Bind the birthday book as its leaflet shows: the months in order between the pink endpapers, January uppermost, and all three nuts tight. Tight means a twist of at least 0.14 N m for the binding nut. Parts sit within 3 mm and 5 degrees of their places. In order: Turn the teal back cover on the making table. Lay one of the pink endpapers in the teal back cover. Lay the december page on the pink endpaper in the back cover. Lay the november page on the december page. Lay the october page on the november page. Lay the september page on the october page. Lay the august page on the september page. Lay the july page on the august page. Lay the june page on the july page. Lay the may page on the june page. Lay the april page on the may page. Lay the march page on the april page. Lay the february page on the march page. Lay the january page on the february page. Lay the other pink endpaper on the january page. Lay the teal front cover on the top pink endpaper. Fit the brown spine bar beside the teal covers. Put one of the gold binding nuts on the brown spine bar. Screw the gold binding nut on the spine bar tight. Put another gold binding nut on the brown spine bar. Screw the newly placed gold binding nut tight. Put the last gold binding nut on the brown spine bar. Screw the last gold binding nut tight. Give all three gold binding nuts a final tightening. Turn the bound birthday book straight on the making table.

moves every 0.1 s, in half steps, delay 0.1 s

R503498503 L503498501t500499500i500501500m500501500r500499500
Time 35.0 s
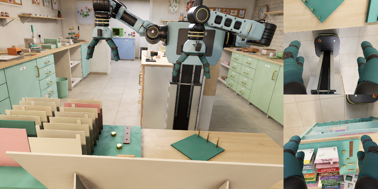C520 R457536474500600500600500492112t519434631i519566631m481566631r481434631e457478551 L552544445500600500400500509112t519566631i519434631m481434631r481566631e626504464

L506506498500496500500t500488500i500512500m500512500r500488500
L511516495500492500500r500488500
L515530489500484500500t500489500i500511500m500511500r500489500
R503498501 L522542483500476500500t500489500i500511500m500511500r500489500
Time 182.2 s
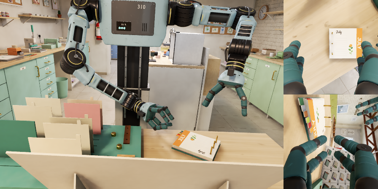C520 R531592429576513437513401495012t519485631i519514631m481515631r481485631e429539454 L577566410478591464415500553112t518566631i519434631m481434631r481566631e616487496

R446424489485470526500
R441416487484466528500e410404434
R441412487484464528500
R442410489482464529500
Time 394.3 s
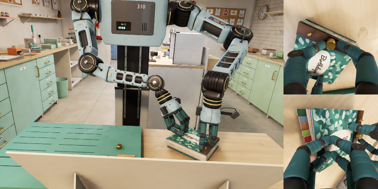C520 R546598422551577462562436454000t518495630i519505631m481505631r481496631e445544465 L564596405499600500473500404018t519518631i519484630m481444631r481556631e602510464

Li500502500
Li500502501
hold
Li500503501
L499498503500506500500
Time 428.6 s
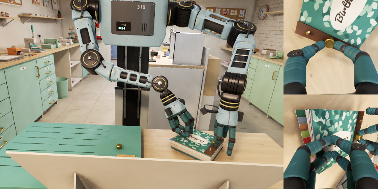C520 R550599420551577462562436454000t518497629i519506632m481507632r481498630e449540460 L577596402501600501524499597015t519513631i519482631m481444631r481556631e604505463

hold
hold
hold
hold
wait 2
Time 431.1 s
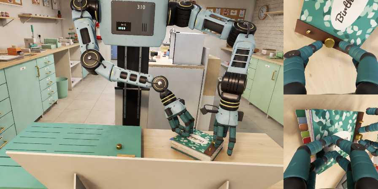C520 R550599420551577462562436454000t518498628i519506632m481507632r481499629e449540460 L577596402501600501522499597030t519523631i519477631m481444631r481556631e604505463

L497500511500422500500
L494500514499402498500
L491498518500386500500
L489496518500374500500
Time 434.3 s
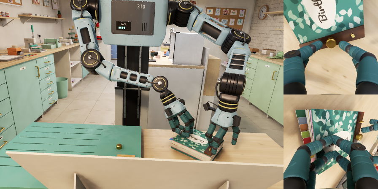C520 R550599420551577462562436454000t518498628i519507632m481508633r481499629e449540460 L575596398500600500580500559030t519523631i519477631m481444631r481556631e600514465

L501500504500480500500
L501498502
hold
Rt500518489
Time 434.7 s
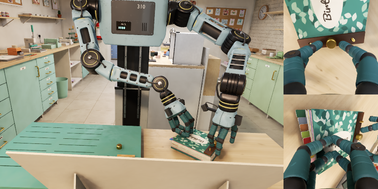C520 R550599420551577462562436454000t518498628i519507632m481508633r481499629e449540460 L575596399500600500572500569030t519523631i519477631m481444631r481556631e601514465

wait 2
Lt500492500i500508500
hold
Lt500494500
Lt500497500
Lt500496500i500502500
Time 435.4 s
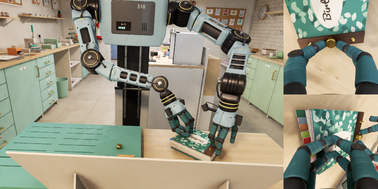C520 R550599420551577462562436454000t518498628i519507632m481508633r481499629e449540460 L575596399500600500572500569018t519517631i519483631m481444631r481556631e601514466

Lt500495499i500503499
Lt500494499i500505499
Li500506498
Lt500494498i500507498
Lt500495497i500509497
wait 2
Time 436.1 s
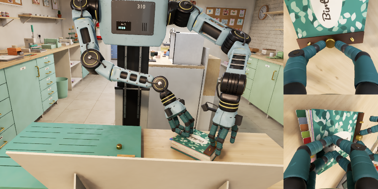C520 R550599420551577462562436454000t518498628i519507632m481508633r481499629e449540460 L575596399500600500572500569015t519515631i519483632m481444631r481556631e601514465

Rm500463472
hold
hold
L497500499500514500500
L495500497500530500500
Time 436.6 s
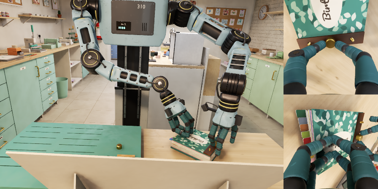C520 R550599420551577462562436454000t518498628i519507632m481508633r481499629e449540460 L575596399500600500572500569015t519515631i519484631m481444631r481556631e601514465

L492500496499548498500
L488498495499564498500
L486498496500582500500
L482498497500596500500
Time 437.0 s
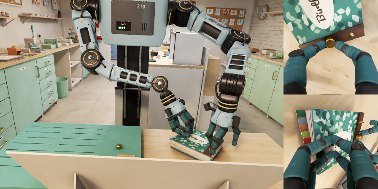C520 R550599420551577462562436454000t518498628i519507632m481508633r481499629e449540460 L574596398501600499589500546015t519515630i519483631m481444631r481556631e600514465

L481500500500604500500
L480500502500608500500t500501501i500502500
L480500504500610500500i500503499
L482500508500610500500t500501502i500504499
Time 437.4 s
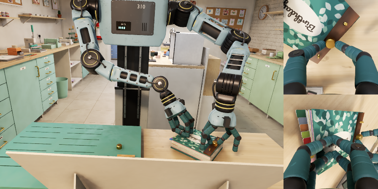C520 R550599420551577462562436454000t518498628i519507632m481508633r481499629e449540460 L571596397500600499599500489017t519516631i519483632m481444631r481556631e599514463

L484500509500610500500i500506498
L485498511500608500500t499498500i500507497
L487498512500608500500t499497499i500508497
L488498516500610500500t499496497i500508496e506486498
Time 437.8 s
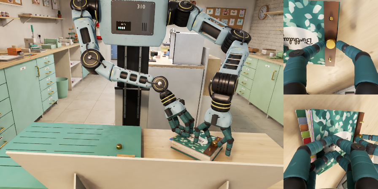C520 R550599420551577462562436454000t518498628i519507632m481508633r481500629e449540460 L568596398500600499574500432016t518516632i519484631m481444631r481556631e599513463

L491498518500610500500t500495496i500509497
L493498517500610500500t501495495
L497500518500608500500t501494495i500509497
L500500519500608500500t502494497i500510497
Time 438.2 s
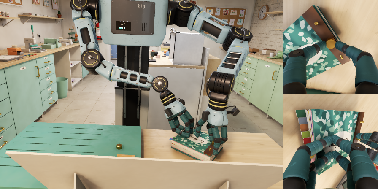C520 R550599420551577462562436454000t518499628i519507632m481508633r481500629e450540460 L567596401499600500520500402015t518515629i519484631m481444631r481556631e601511463

L502500520500610500500t501495500
L506500519500610500500
L510500518500610500500
L512500517500610500500
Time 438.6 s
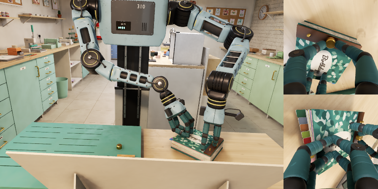C520 R550599420551577462562436454000t518499628i519507632m481508633r481500629e450540460 L567596404499600500458500409015t520515630i519484631m481444631r481556631e602509464

L513500515500610500500
L516500512500608500500
L518500509500608500500
L519500507500608500500
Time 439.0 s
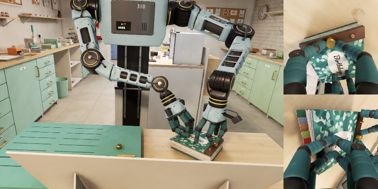C520 R550599420551577462562436454000t518499628i519507632m481508633r481500629e450540460 L569596406499600501413500451015t520515630i519485631m481444631r481556631e604508466

L520500502500610500500
Ri500464473 L519500500500610500500
L518500497500610500500t499500501i500500499
L517500495500608500500t498499501i500500499e500490494
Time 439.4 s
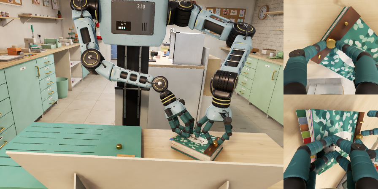C520 R550599420551577462562436454000t518499628i519507632m481508633r481500629e450540460 L572596407499600501401499512015t520516630i519485631m481444631r481556631e605506467

L516500491500608500500t497498501
L513500490500608500500t497496500i500502500
L511498488499610498500t498495499i500503501
L510498486499610498500t501494498i500504501
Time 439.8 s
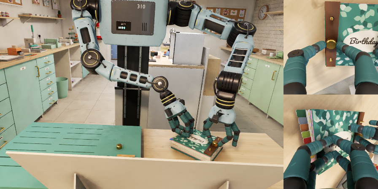C520 R550599420551577462562436454000t518499628i519507632m481508633r481500629e450540460 L575596406500600501426499568017t516517632i519484631m481444631r481556631e605505466

L508498485500610500500
L505498484500608500500
L502498485500598500500
L500498485498586501500
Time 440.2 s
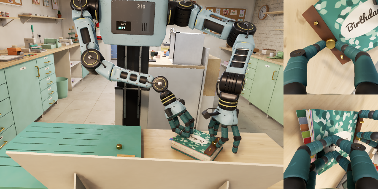C520 R550599420551577462562436454000t518499628i519507632m481508633r481500629e450540460 L576596403501600501480499598015t518515632i519484633m481444631r481556631e604505464

L496498489500570500500t501500499i500501498
L495498491500556500500t501501498i500500498
L492498496500536500500t502501498i500500498
Li500503498
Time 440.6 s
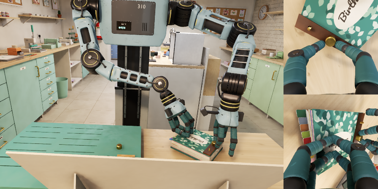C520 R550599420551577462562436454000t518499628i519507632m481508633r481500629e449540460 L577596401501600500517500599018t519516631i519481632m481444631r481556631e603505463

Li500506497
Lt499499501i500506498
Lt497498502i500505499
Lt496497503i500506500
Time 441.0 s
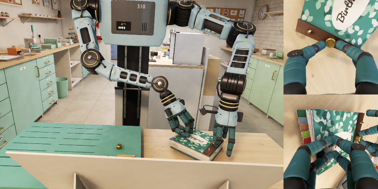C520 R550599420551577462562436454000t518499628i519507632m481508633r481500629e449540460 L576596401501600500525500597017t519516630i519483630m481444631r481556631e603505463

Rr500528479 Lt496496502i500506501
Lt498496501
L501502504t501496498i500507499
L501502504t504497496i500508498
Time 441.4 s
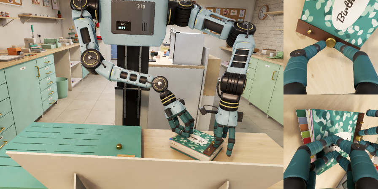C520 R550599420551577462562436454000t518499628i519507632m481508633r481500629e449540460 L576596401501600500524500597014t515514633i519484633m481444631r481556631e603505463

Lt506503496i500507497
Lt505505496i500505497
Lt504503496i500502498
Lt501500499i500501498
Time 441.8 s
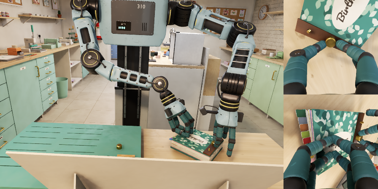C520 R550599420551577462562436454000t518499628i519507632m481508633r481500629e449540460 L577596401501600500524500597017t522518629i519484632m481444631r481556631e603505463

Lt498498502i500501498
Lt497505503i500494499
Lt497505502i500493499
Li500491500
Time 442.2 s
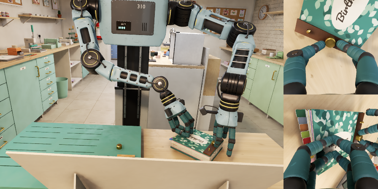C520 R550599420551577462562436454000t518499628i519507632m481508633r481500629e449540460 L577596401501600500524500597020t521518630i519482631m481444631r481556631e603505463

Li500496501
Li500500501
hold
Li500502500
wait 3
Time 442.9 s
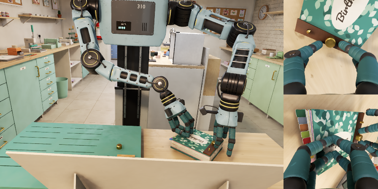C520 R550599420551577462562436454000t518499628i519507632m481508633r481500629e449540460 L577596401501600500524500597029t519522631i519477631m481444631r481556631e603505463

hold
hold
hold
L498498501
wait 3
L499500503500484500500
L498500507500464500500
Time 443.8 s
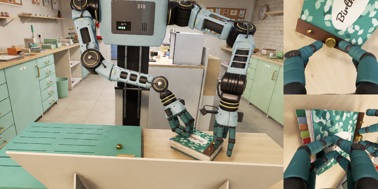C520 R550599420551577462562436454000t518499628i519507632m481508633r481500628e449540460 L577596401501600500524500597029t519522631i519477631m481444631r481556631e603505463

L497498511500440500500
L496498514500422500500
L495498516500402500500
L491498519500386500500e507496508
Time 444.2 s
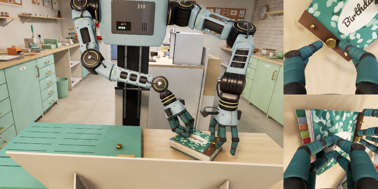C520 R550599420551577462562436454000t518499627i519507632m481508633r481500628e449540460 L576596403501600501490500599029t519522631i519477631m481444631r481556631e604505464

L488498521500376500500
L485498519500370500500
L482498516500368500500
L479498513500368500500
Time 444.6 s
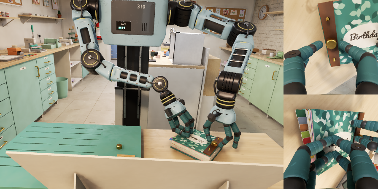C520 R550599420551577462562436454000t518499627i519507632m481508633r481500628e449540460 L574596406500600501428500569029t519522631i519477631m481444631r481556631e605505465

L478498509500370500500
L478498505500370500500
L478498503500370500500
L477498499500368500500
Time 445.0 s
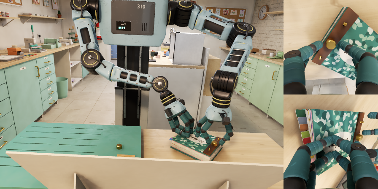C520 R550599420551577462562436454000t518499627i519507632m481508633r481500628e449540460 L571596407499600501400499501029t519522631i519477631m481444631r481556631e605506466

L477498494500368500500
L478500490500368500500e490508487
L481498485500370500500
L485498484500370500500
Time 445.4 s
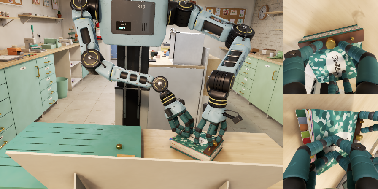C520 R550599420551577462562436454000t518499627i519507632m481508633r481500628e449540460 L568596406499600500421499439029t519522631i519477631m481444631r481556631e603508465

L490498482500368500500
Rm500462472 L492500482500368500500
L496500480500368500500
L500500481500370500500
